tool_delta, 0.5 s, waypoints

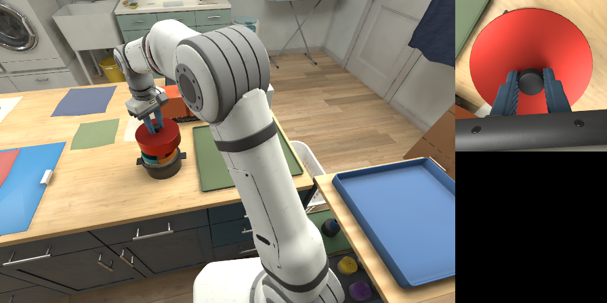R -235 452 522, 0 100 0, -57 0 -82, 27. Camera 645, 0 74 68, 100 0 0

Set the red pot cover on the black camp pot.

R492511519500500500473
